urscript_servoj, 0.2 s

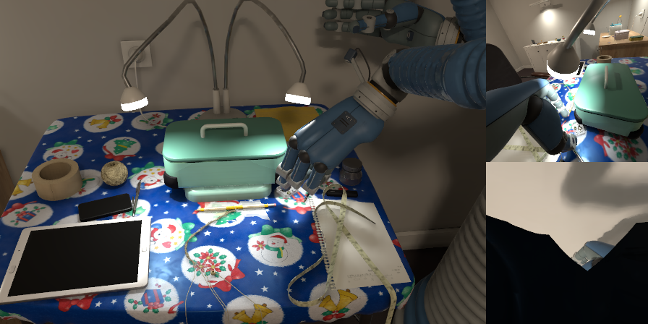R joints 110 -21 18 140 69 113 118, 510 -274 346, 100 3 4, 3 -100 -5, 154, tips 26 -17 196, 37 167 199, 7 168 200, -22 168 194. L joints 80 12 67 102 34 83 -33, 646 -43 64, 20 -28 -94, -82 -57 0, 32, tips 26 -35 198, 27 -115 199, 11 -70 120, -18 -65 107. Torso joints 330. Camera 842 759 674, -7 -82 -57, -100 9 -1
servoj([1.9145, -0.3651, 0.3217, 2.4506, 1.2071, 1.9795, 2.0670]) # right
rq_move(0) # right
set_thumb([0.026, -0.017, 0.196]) # right
set_index([0.037, 0.167, 0.199]) # right
set_middle([0.007, 0.168, 0.200]) # right
set_ring([-0.022, 0.168, 0.194]) # right
servoj([1.4007, 0.2127, 1.1629, 1.7864, 0.5941, 1.4562, -0.5683]) # left
rq_move(202) # left
set_thumb([0.026, -0.035, 0.198]) # left
set_index([0.027, -0.115, 0.199]) # left
set_middle([0.011, -0.070, 0.120]) # left
set_ring([-0.018, -0.065, 0.107]) # left
set_torso([0.330])

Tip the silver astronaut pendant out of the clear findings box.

servoj([1.4002, 0.2146, 1.1629, 1.7869, 0.5919, 1.4533, -0.5672]) # left
set_middle([0.011, -0.070, 0.121]) # left
